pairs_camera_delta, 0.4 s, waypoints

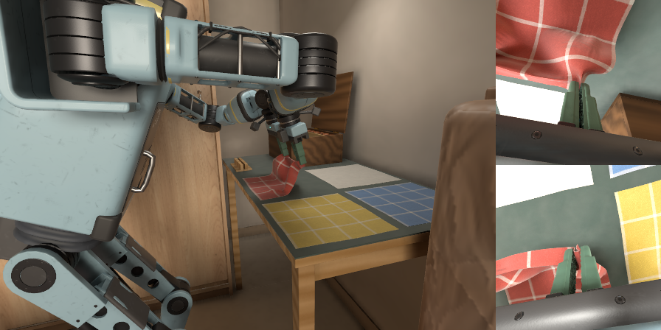R 169 -16 827, 32 90 29, 23 22 -95, 8. L 135 -47 960, 32 90 30, -24 -23 94, 2. Base. Camera 1073, -6 -97 -24

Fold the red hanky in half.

R: position x=-31 y=-11 z=-10 rotation rx=+0.7 ry=+0.8 rz=-3.3 grip=-4 | L: position x=-32 y=-10 z=-9 rotation rx=+0.0 ry=-0.1 rz=+0.1 grip=-2 | base forward=+0 left=+0 turn_left=+0.0
